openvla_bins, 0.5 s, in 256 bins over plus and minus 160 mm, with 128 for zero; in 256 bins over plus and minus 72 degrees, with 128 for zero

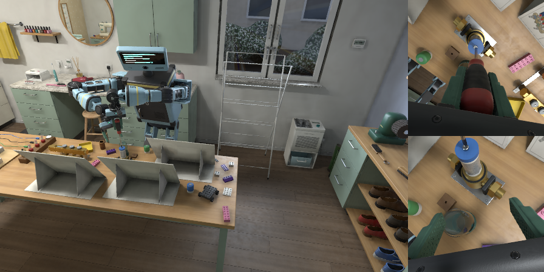R -613 13 1669, 36 93 7, -75 33 -58, 90. L -537 -56 1529, -3 86 52, -93 16 -33, 29. Base. Camera 1057, 3 -86 -52

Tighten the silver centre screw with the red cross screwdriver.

128 128 128 128 128 128 208 128 128 128 129 108 116 0 128 128 128
